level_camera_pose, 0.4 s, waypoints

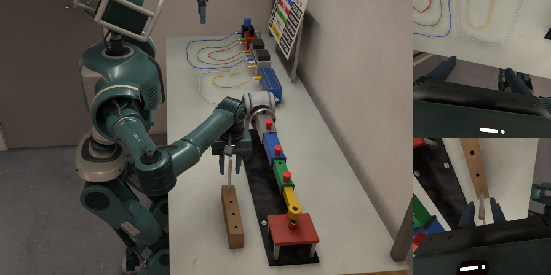R 71 796 948, 0 100 0, -100 0 -9, 34. L -19 598 1719, 0 100 0, 9 0 -100, 110. Base. Camera 943, 0 58 81, 100 0 0
R518699487500600500400500491034 L495650680500600500509500400110 B500500500

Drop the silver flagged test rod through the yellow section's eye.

R518704487500600500400500491000
